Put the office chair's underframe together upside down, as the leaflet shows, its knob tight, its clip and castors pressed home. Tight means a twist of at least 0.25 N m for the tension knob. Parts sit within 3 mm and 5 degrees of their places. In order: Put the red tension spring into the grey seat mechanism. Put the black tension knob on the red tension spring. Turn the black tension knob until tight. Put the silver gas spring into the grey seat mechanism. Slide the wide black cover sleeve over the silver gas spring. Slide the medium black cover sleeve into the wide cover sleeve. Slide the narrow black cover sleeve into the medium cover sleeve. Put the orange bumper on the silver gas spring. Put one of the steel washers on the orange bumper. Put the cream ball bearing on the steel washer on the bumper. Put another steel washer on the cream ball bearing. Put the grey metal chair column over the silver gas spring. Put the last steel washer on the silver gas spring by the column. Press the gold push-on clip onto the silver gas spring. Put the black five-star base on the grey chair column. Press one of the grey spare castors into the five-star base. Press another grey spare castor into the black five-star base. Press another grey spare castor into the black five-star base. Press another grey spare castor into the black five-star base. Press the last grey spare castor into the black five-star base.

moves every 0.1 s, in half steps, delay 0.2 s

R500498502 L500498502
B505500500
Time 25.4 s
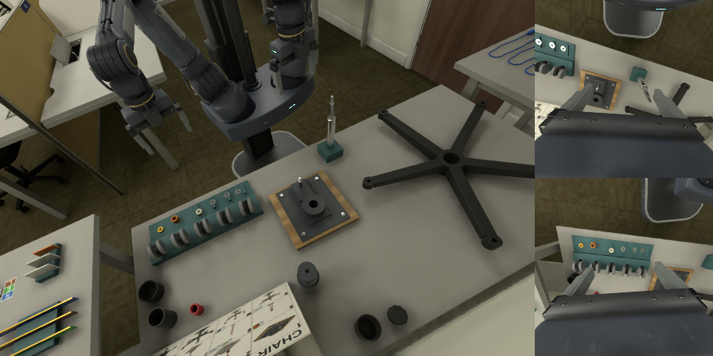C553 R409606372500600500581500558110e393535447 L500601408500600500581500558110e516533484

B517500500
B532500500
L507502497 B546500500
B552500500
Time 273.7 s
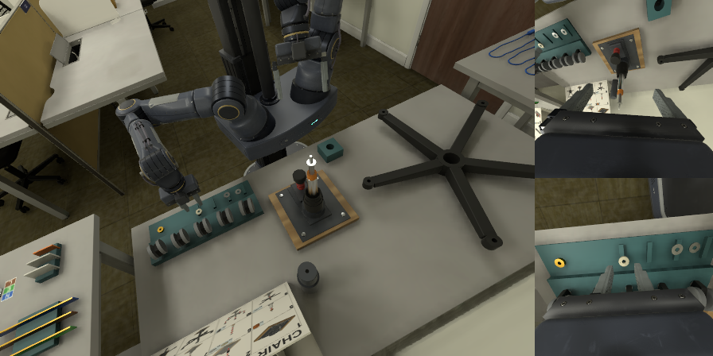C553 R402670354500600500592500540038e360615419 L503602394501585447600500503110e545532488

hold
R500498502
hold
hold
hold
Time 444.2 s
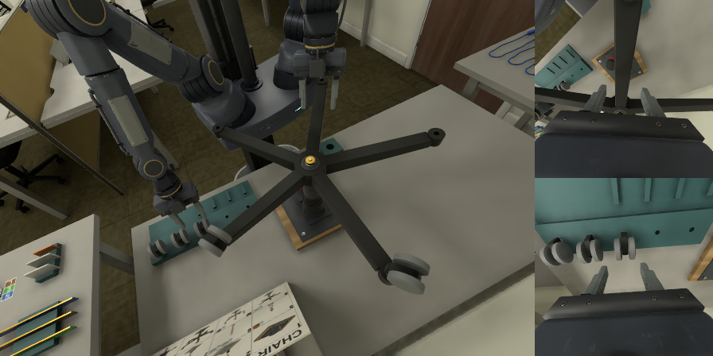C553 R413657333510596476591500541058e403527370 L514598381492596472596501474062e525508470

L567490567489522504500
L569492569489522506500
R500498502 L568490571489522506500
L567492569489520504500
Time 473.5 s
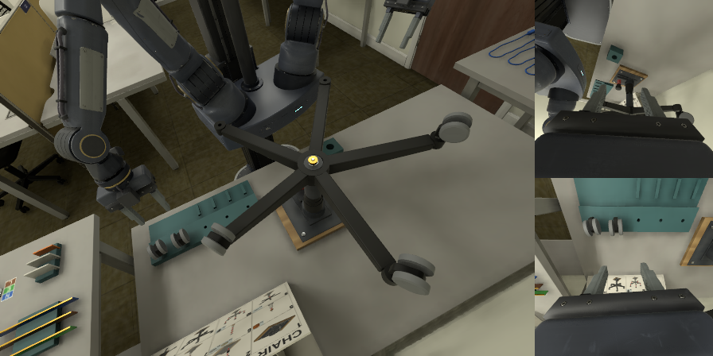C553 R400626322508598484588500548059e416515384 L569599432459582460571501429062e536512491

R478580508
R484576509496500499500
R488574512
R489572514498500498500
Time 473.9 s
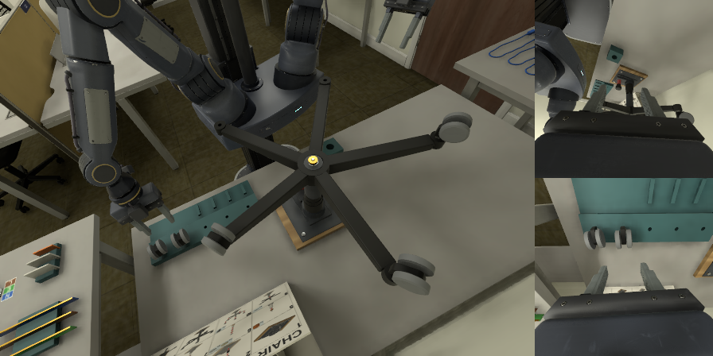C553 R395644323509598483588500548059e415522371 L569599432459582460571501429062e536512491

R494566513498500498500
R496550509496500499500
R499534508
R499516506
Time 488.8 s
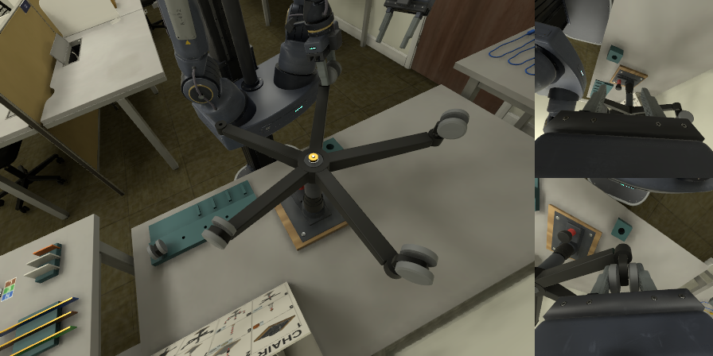C553 R524606412517598487552503585043e448510405 L570599432459582460571501429062e536512491

R495508507
R495508503500500498500
R496508501
R496510499
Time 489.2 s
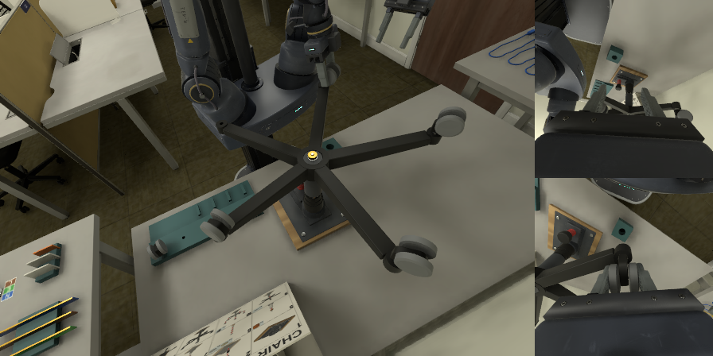C553 R524608413516597484551506586043e449510406 L570599432459582460571501429062e536512491

R496512497
R496514497
R496512497504502499500
R496510497
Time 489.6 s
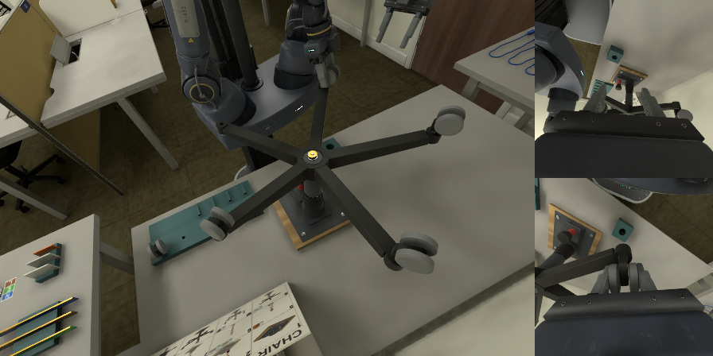C553 R524609414516597482551507586043e450510407 L570599432459582460571501429062e536512491

hold
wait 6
R497510495
R497514495
hold
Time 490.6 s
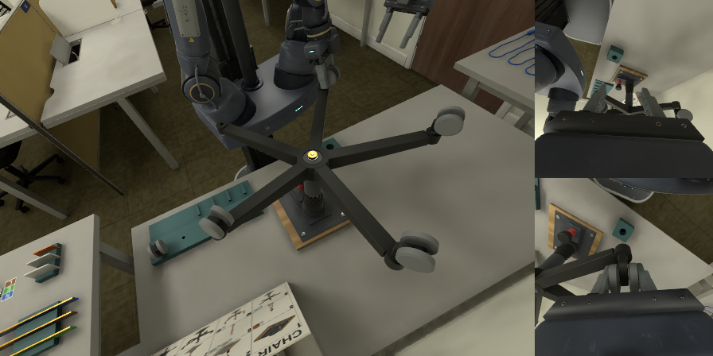C553 R524610414516597482551507585043e451510407 L570599432459582460571501429062e536512491

hold
R495512493
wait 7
R495504495
R495498495
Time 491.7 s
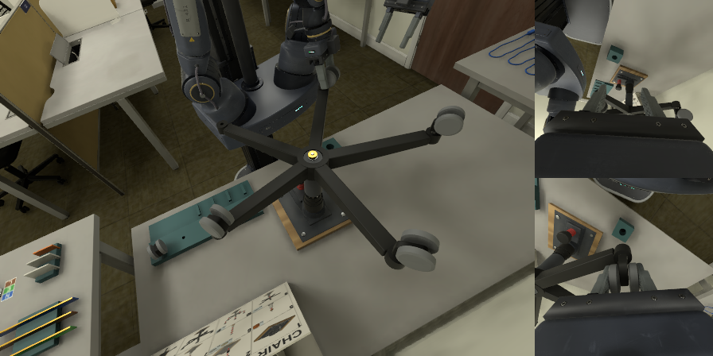C553 R524610414516597482551508585043e451510407 L570599432459582460571501429062e536512491

R497494495
R498490498
R502490498504504499500
R505490495
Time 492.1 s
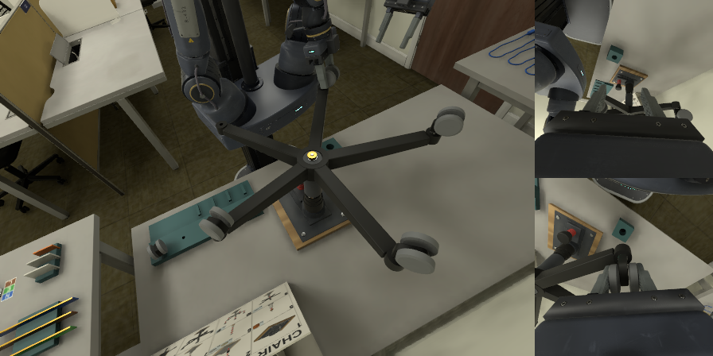C553 R524609413516597483551506586043e450510406 L570599432459582460571501429062e536512491

R510490490502508498500
R517488485502512498500
R524488480502516498500
R529488477502516498500
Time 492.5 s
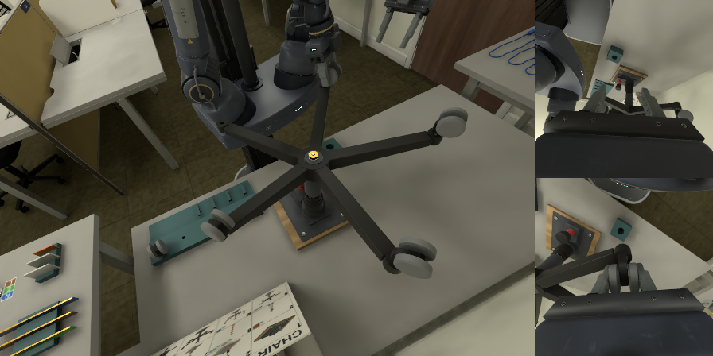C553 R526607412517598486554503584043e450510405 L570599432459582460571501429062e536512491

R533490476502518498500
R535494476500520498500
R539498477500522500500
R541500475500522500500
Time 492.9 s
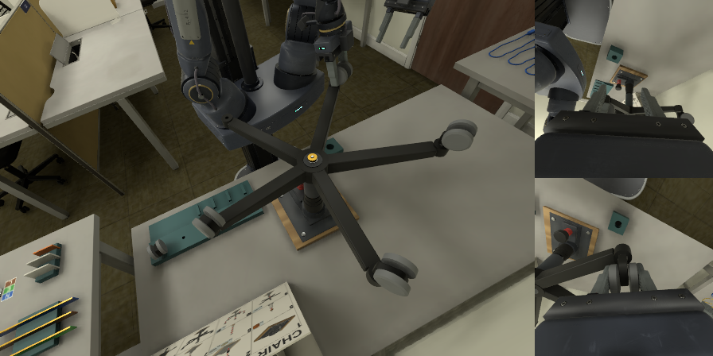C553 R533604407516598487564500577043e455512404 L570599432459582460571501429062e536512491

R540498473500522500500
R538498470500522500500
R536498470498522500500
R536498470498522500500
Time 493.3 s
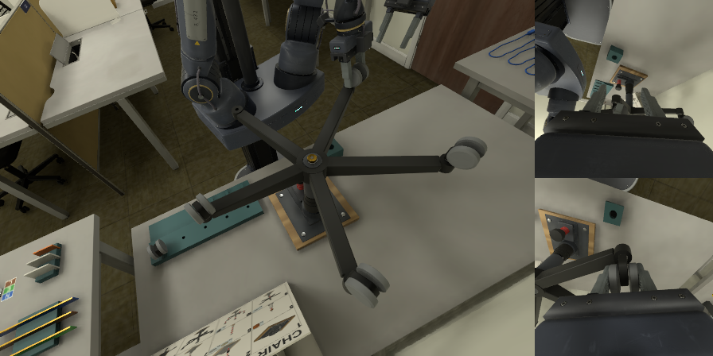C553 R542604402514598485575499566043e464515405 L570599432459582460571501429062e536512491

R534498470498522500500
R532500471498520500500
R527500472498518500500
R525500474500516500500
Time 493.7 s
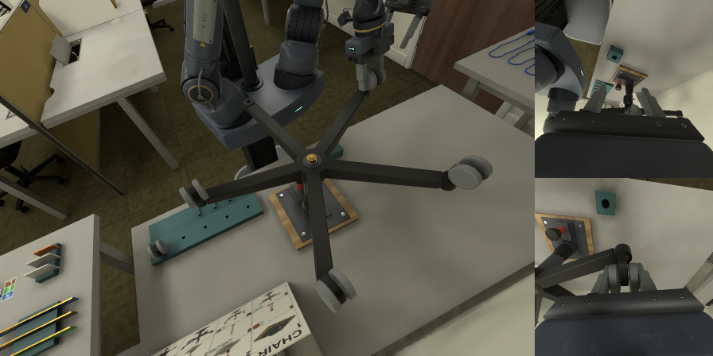C553 R551604395512598483585499553043e471519405 L570599432459582460571501429062e536512491

R521498475500514500500
R516498481500512500500
R509498485498510500500
R504498491
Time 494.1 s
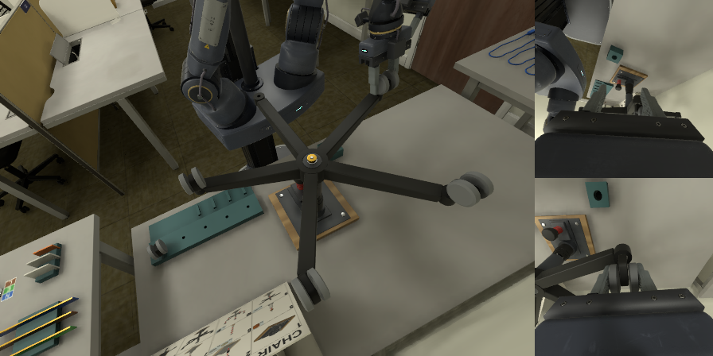C553 R556604389509598482590500544043e476522404 L570599432459582460571501429062e536512491

R497496493500502500500
R493490495502500498500
R489486494503500496500
R487484494503500496500
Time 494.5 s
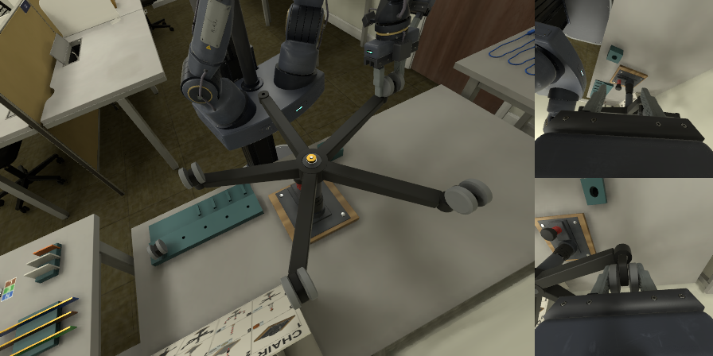C553 R557604387509598482591499541043e477522403 L570599432459582460571501429062e536512491

R487488494503500496500
R489490494
hold
hold
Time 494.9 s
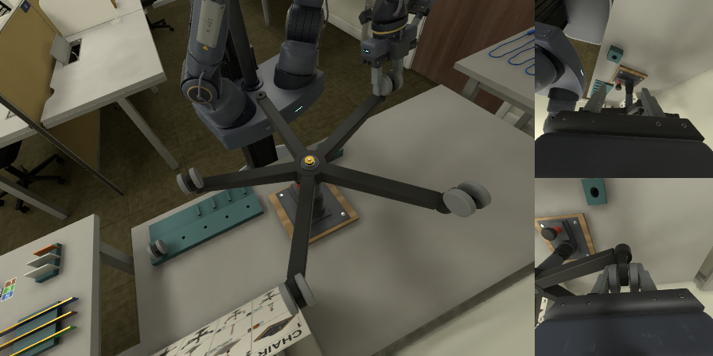C553 R555601386512598484591495541043e473520402 L570599432459582460571501429062e536512491

hold
hold
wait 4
R498502498
R503504496499502504500
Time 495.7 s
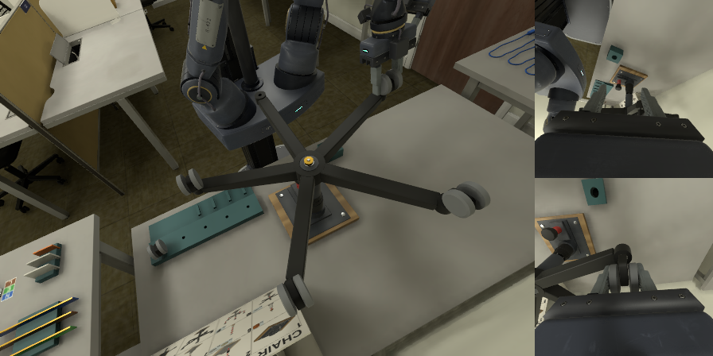C553 R555601386512598484591495541043e473520401 L570599432459582460571501429062e536512491

R509508498501500506500
R510510500501500508500
R508510501501498508500
R504506499
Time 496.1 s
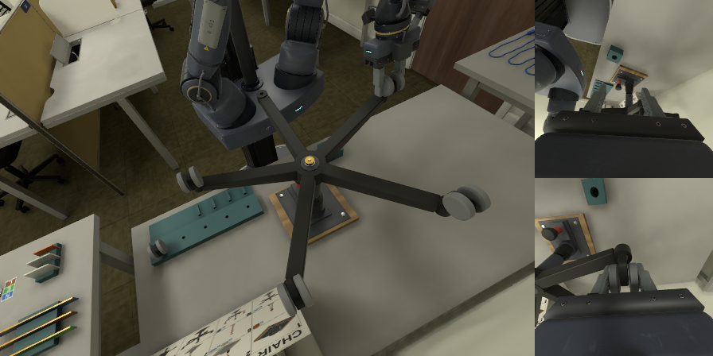C553 R557603385509598485592498540043e477523401 L570599432459582460571501429062e536512491

hold
hold
R498500500
hold
R498500500500498500517
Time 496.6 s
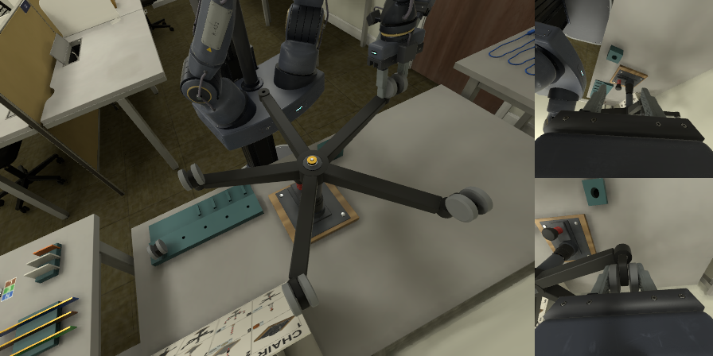C553 R558604385507599485592500540043e479524401 L570599432459582460571501429062e536512491

hold
hold
hold
hold
R498498502500500500500
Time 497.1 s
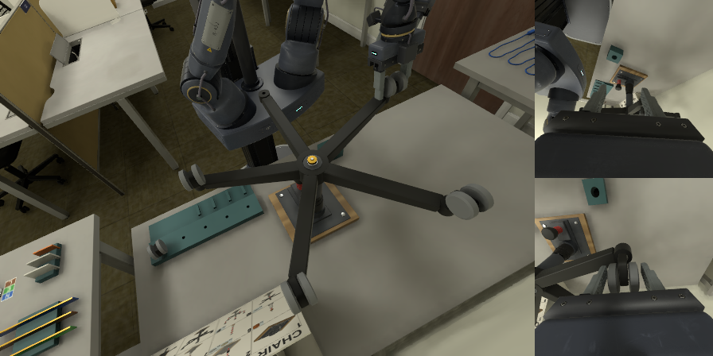C553 R558604385507599485591500540060e479524401 L570599432459582460571501429062e536512491

hold
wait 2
R495474503
R495450505
R491426506
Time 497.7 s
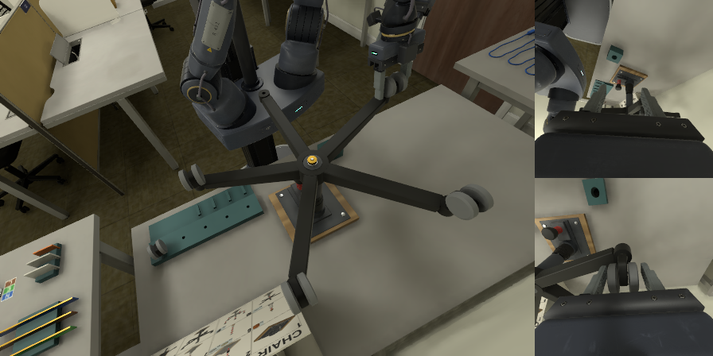C553 R558602385507599485591500540060e478524401 L570599432459582460571501429062e536512491

R481418503
R453428489
R425450476500498500503
R409474465
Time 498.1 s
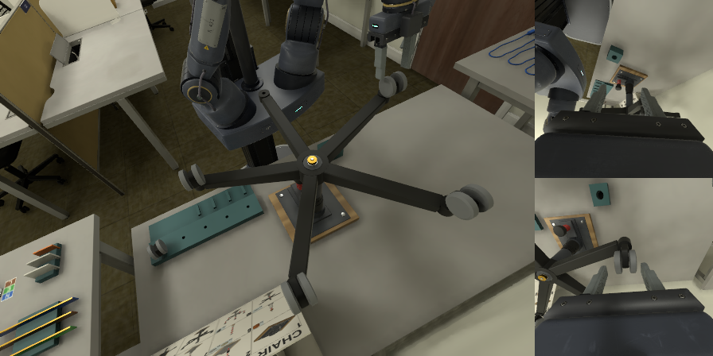C553 R554587385507599485591500541060e472519402 L570599432459582460571501429062e536512491

R407492463
R406498460500498502500
R410498461500498502496
R410498459500498502500
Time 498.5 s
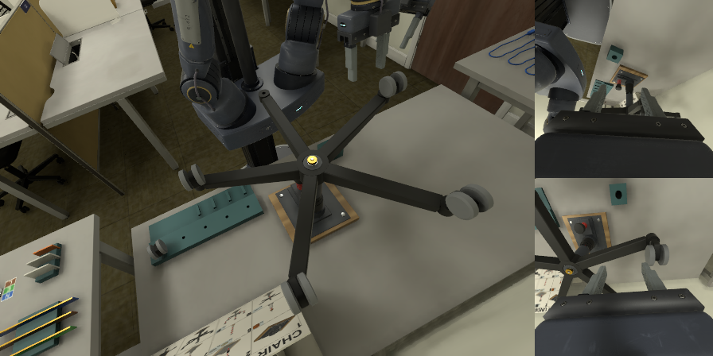C553 R534583378507599485591500542063e453512399 L570599432459582460571501429062e536512491

R408498459
R406500460500498500505
R406500460
R408498461
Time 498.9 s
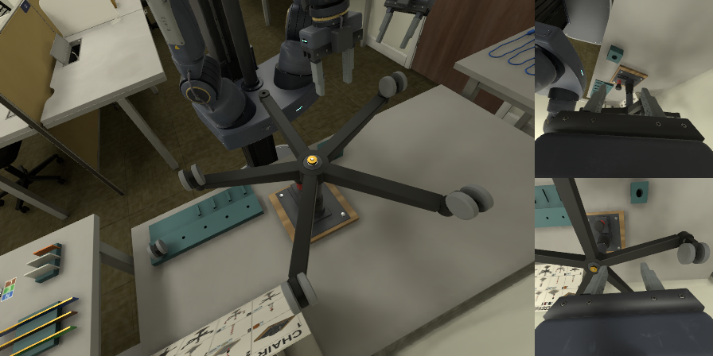C553 R517583370507599485590500543058e441510397 L570599432459582460571501429062e536512491

R408496461500498502500
R407496463
R407496465500498502500
R405496462
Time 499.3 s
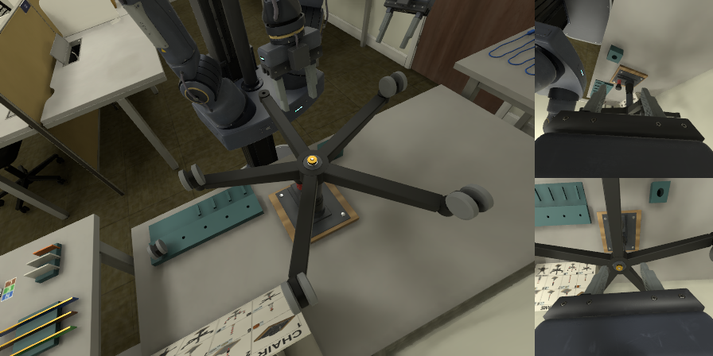C553 R495583360507599485589500545058e419510397 L570599432459582460571501429062e536512491

R407496465500498500500
R411498465500498500500
R411500465500498502500
R411500463
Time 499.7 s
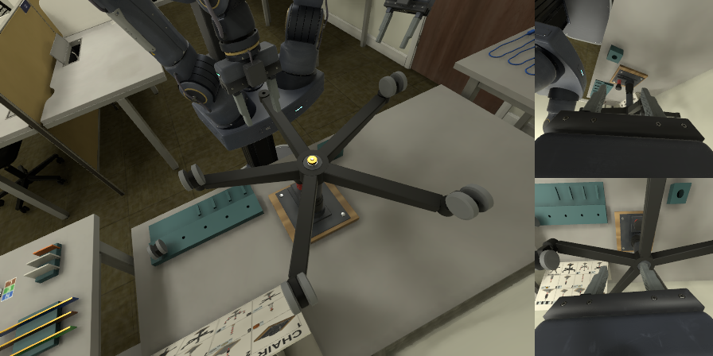C553 R478583354508599485589500546058e407512400 L569599432459582460571501429062e536512491

R411502461502498502500
R408502461
R410502461
R407502463500498500500e470512517
